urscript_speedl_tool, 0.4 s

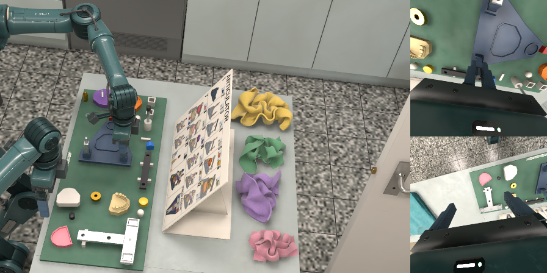R -243 1280 922, 0 100 0, 6 0 100, 110. L -94 1464 1232, 0 100 0, 5 0 100, 13. Base. Camera 1543, 8 75 66, 99 -10 0

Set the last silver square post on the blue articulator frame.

speedl(in_tool([0.000, 0.000, 0.000, 0.00, 0.00, 0.00]), a=5) # right
rq_move(0) # right
speedl(in_tool([0.000, 0.000, 0.006, 0.00, 0.00, 0.00]), a=5) # left
rq_move(255) # left
set_base([0.000, 0.000, 0.000])
